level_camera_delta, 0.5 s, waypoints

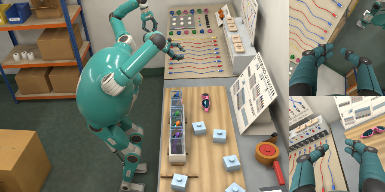R 135 994 1718, 87 48 -14, -30 28 -91, 40, tips 0 -29 145, 12 28 146, -12 28 146. L -52 952 2003, 18 98 -1, -89 16 -42, 16, tips 0 17 145, 12 -16 146, -12 -16 147. Base. Camera 1220, -6 60 79, 99 11 0

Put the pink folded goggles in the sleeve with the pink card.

R527530466587576505509t500496500i500504500m500505500 L500500500500500500499t500500500i500501500m500500500 B500500500
